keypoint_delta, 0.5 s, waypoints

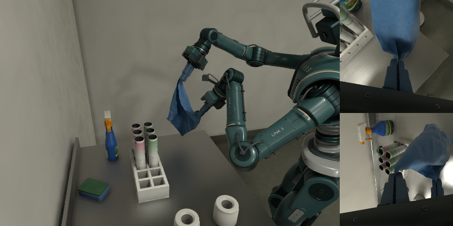R 58 326 953, -52 76 -40, 60 65 47, 2. L 133 464 897, -51 84 21, 66 22 72, 2. Camera 668, 0 46 89, 100 0 0

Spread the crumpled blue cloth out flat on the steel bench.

R498509502504494489499490483 L471459451541520486542523498
